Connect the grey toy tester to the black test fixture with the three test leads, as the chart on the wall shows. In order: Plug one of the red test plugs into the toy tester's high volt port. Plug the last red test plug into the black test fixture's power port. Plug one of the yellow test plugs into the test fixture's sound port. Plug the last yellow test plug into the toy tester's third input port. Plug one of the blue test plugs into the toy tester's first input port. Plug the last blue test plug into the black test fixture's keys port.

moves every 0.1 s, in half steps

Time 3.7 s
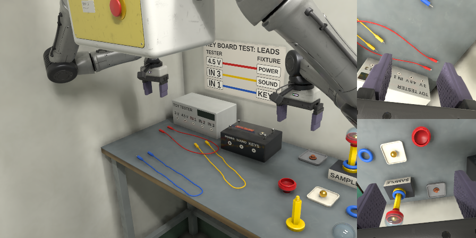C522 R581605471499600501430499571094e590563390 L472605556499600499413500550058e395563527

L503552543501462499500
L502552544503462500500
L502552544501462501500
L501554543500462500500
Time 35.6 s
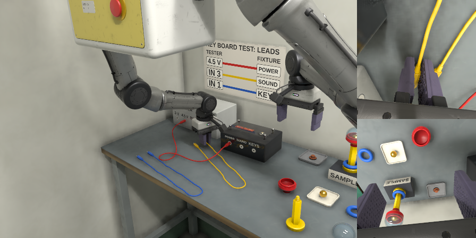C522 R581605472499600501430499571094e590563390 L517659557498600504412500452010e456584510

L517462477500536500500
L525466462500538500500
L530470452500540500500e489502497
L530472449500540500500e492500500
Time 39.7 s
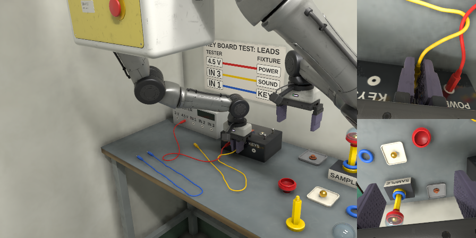C522 R581605471499600501430499571094e590563390 L547655528502600503426499567010e471581512

L503498503
L500500500
L499500499
L497500497
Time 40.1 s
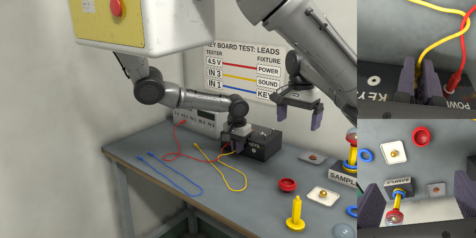C522 R581605472499600501430499571094e590563390 L547656528502600504426499567010e470581511

hold
hold
L499502499
L499502499500500500516
hold
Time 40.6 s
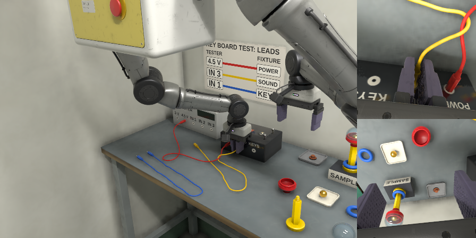C522 R581605472499600501430499571094e590563390 L547656528503600504426499567010e470581511

hold
hold
hold
hold
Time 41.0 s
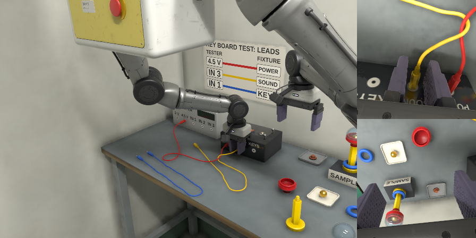C522 R581605471499600501430499571094e590563390 L546656528503600504426499567026e470581511

hold
hold
L490472495499494499500
L479446492499486499520
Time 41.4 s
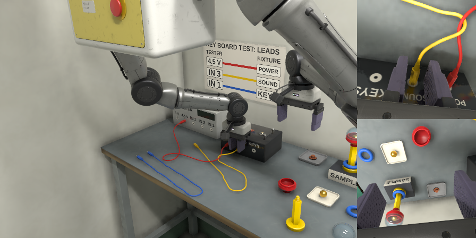C522 R581605471499600501430499571094e590563390 L545652527503600504424500565026e468582511

L470452503499474501500e456510505
L465472515499466501500
L462486526499464501500
L457494530499462501500
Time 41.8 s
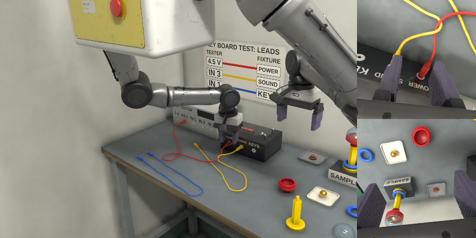C522 R581605472499600501430499571094e590563390 L538646531502600503411500545044e459584511

L457500533499462501500
L459500532499462501500
L459502532497462500500
L459504532497462500500
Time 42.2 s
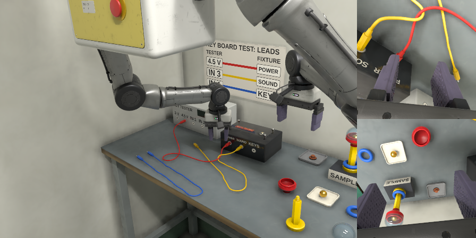C522 R581605471499600501430499571094e590563390 L529646538501600502402501517046e453585510

L456508532499462501500
L457512530500462500500
L457514530499462501500
L459514532499462501500
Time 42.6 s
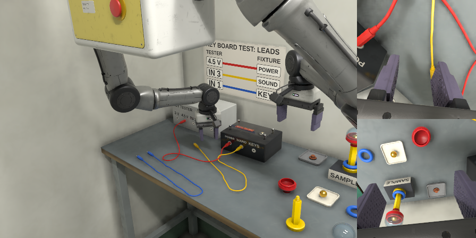C522 R581605471499600501430499571094e590563390 L520649545500600501401500489046e448586509

L460516533499462501500
L460518530499464499500
L468516524499470499500
L476510516500480500500
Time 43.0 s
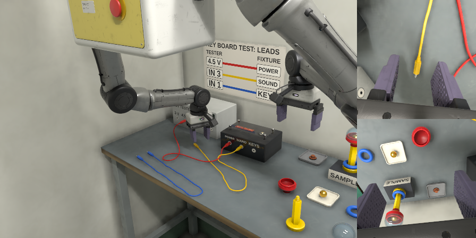C522 R581605471499600501430499571094e590563390 L512652551500600499406500465046e445586508

L490506509500490500500
hold
hold
hold
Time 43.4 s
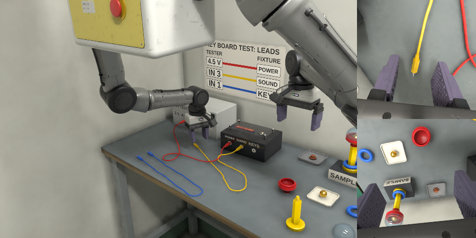C522 R581605471499600501430499571094e590563390 L511653552500600500407500463046e444586507

L497518503511498506476
L494538505519496510500e509500498
L496542504521496508500
L497534505517498507500
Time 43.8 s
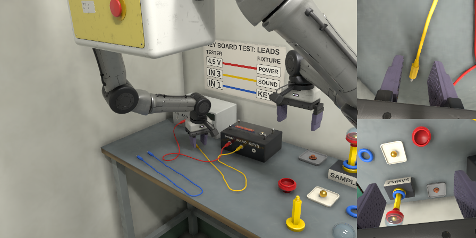C522 R581605471499600501430499571094e590563390 L510660553494599512408499460032e446586507

L499524501511500503500
L500518500
L499512499
L500508500
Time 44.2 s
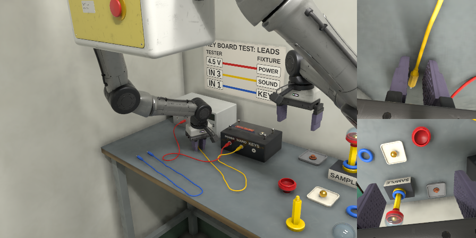C522 R581605472499600501430499571094e590563390 L510663553493599515408500461022e448586506

L500504500
L500504500
L500504500500500500478
hold
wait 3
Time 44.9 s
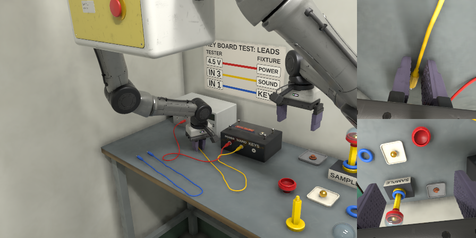C522 R581605472499600501430499571094e590563390 L510663553493599515408500461014e448586506

hold
hold
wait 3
L499500499
L499496499
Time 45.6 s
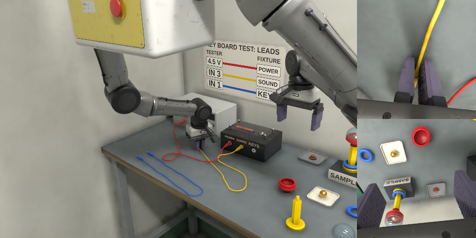C522 R581605472499600501430499571094e590563390 L510663553493599515408500461010e448586506

L499486499
L500474503500502500500
L500466503500514500500
L501462501500528500500
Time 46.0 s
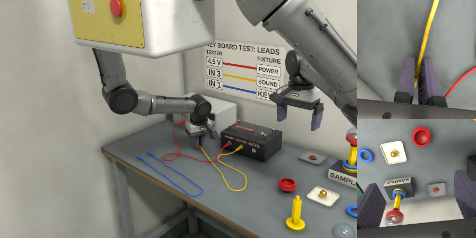C522 R581605471499600501430499571094e590563390 L510659553494599515406500465010e445586506

L501468504500536500500
L501474507500536500500
L501478510500536500500
L501478510500538500500
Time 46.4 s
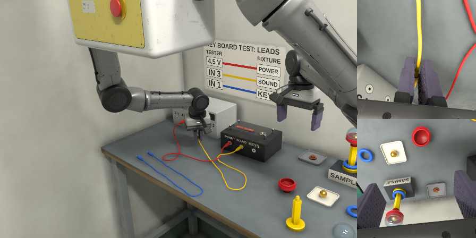C522 R581605471499600501430499571094e590563390 L510652554498599516400500490010e440585510

L502478511500538500500
L501478513500538500500e480486534
L501480513500538500500e480486534
L501484513500538500500e483486532
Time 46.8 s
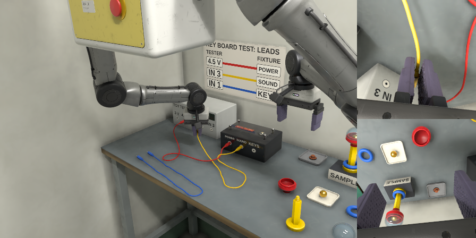C522 R581605472499600501430499571094e590563390 L510648556503599517402500519010e435583517

L502490514500536500500
L502494517500536500500
L503502521500538500500
L503508521500538500500
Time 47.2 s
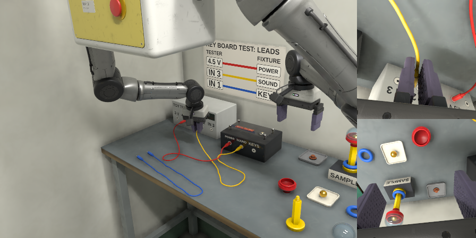C522 R581605472499600501430499571094e590563390 L511647559507599515411499545010e434580523

L510518523500536500500
L519530524500534500500
L523534522501530499500
L522530518501526499500
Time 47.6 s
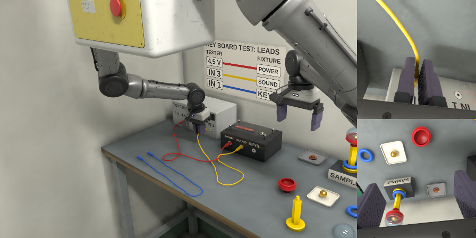C522 R581605472499600501430499571094e590563390 L514652564511598513425499566010e438578528

L511518509500516500500
hold
hold
L499500501
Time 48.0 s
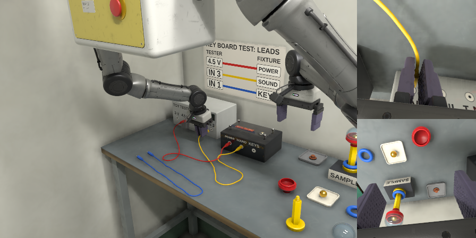C522 R581605471499600501430499571094e590563390 L515655565512598513430499571010e441577529

hold
hold
L501502501
L504504502
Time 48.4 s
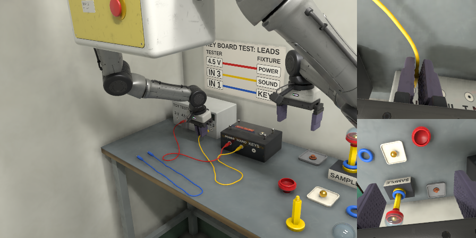C522 R581605471499600501430499571094e590563390 L515655566512598513430499571010e441577529

L507502505
L507500505
L510500508
L511500509
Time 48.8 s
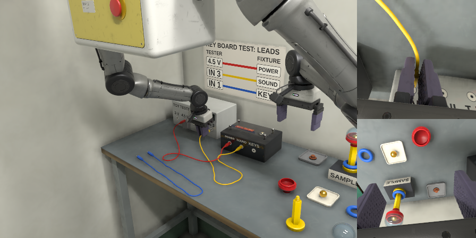C522 R581605471499600501430499571094e590563390 L517655567512598513430499571010e443577529

hold
hold
L504500502
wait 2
L505500503
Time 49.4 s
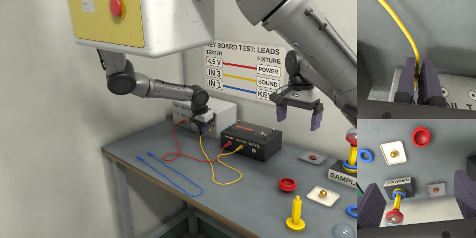C522 R581605471499600501430499571094e590563390 L517655568512599513430499571010e444577530

L508500506
L510498508
L511498509
L512498511
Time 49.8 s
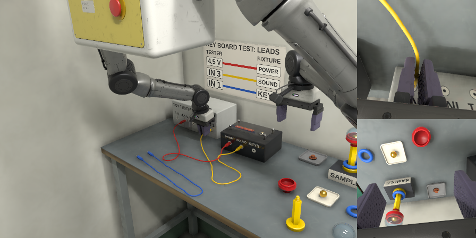C522 R581605471499600501430499571094e590563390 L518655568511599512430499571010e446577530

L514496512
L516496512
L518496514
hold
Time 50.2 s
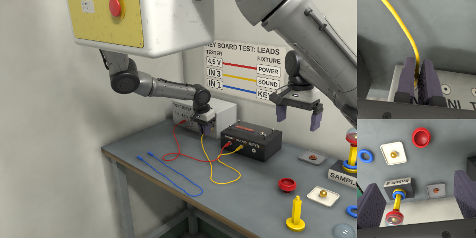C522 R581605471499600501430499571094e590563390 L519655569512599512430499571010e447577531

hold
L511496509
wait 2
L507496505
L503498500
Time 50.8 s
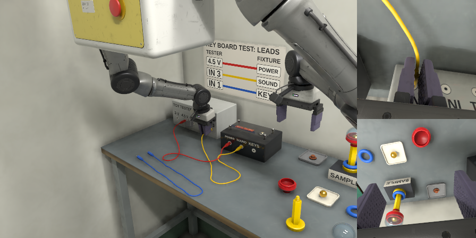C522 R581605471499600501430499571094e590563390 L519655569511599512430499571010e447576531

L500500497
L497500494
hold
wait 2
L497502497
